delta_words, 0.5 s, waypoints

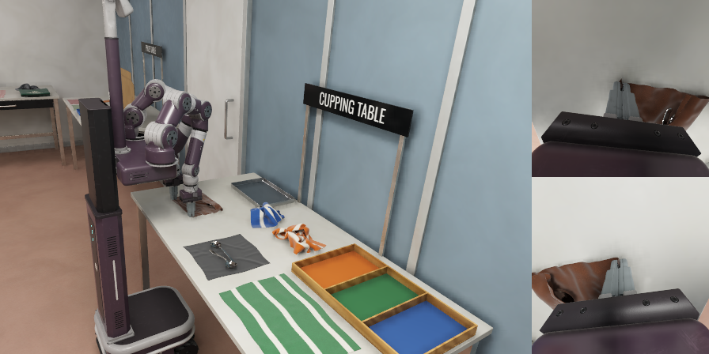R -306 872 1725, 0 100 0, -84 0 -54, 3. L -426 872 1906, 0 100 0, 83 0 55, 4. Base. Camera 885, 2 36 93, 100 -6 0

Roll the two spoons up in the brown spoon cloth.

R right 2 down 2 away 2 tipaway 0 open 4 L right 2 down 4 away 2 tipaway 0 open 4 B501500500
